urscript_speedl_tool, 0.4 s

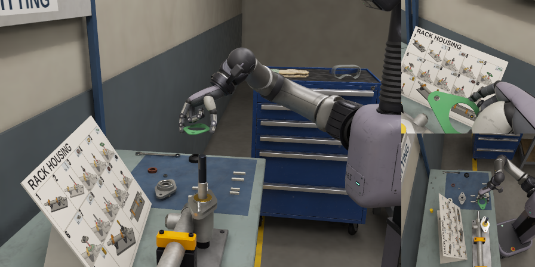R -11 310 971, -8 87 -49, -99 1 17, 41, tips 14 4 105, 13 75 106, 5 38 53, -8 36 47. Base. Camera 572, 0 31 95, 100 1 0

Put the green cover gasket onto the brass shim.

speedl(in_tool([0.117, -0.038, 0.062, -0.01, 0.00, 0.02]), a=5)
rq_move(174)
set_thumb([0.000, 0.000, 0.000])
set_index([0.000, 0.000, 0.000])
set_middle([0.000, 0.000, 0.000])
set_ring([0.000, 0.000, 0.000])
set_base([0.000, 0.000, 0.000])
